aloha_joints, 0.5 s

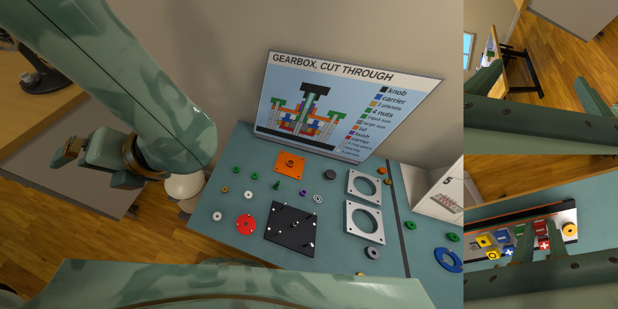R joints 75 128 -119 93 -83 49 138, 41 -667 809, 2 1 -100, 32 95 2, 21. L joints 152 -1 -134 138 157 -105 139, 290 242 1047, 3 85 -53, 20 -52 -83, 110. Torso joints 288. Base. Camera 157 3 1311, 56 3 -83, 5 -100 0
[2.658, -0.009, -2.340, 2.407, 2.732, -1.833, 2.431, 1.00, 1.303, 2.226, -2.071, 1.631, -1.440, 0.848, 2.409, 0.20, 0.288, 0.000, 0.000, 0.000]

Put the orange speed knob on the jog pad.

[2.657, -0.008, -2.341, 2.408, 2.730, -1.832, 2.432, 1.00, 1.259, 2.261, -2.010, 1.661, -1.437, 0.882, 2.386, 0.18, 0.288, 0.000, 0.000, 0.000]
